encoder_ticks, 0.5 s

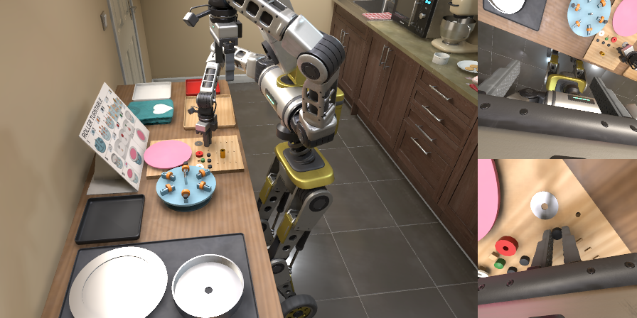R joints 94 70 -121 133 -109 69 -75, 295 -259 32, 0 0 -100, -62 -78 0, 15. L joints 167 24 -122 76 -27 115 -134, 307 152 548, 0 0 -100, 0 -100 0, 110. Torso joints 447. Base. Camera 506 1025 921, -21 -77 -60, -96 26 0
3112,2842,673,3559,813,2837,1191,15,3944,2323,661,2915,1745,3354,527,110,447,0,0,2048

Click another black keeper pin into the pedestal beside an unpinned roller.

3133,2853,689,3571,841,2861,1182,0,3944,2323,661,2915,1745,3354,527,110,447,0,0,2048
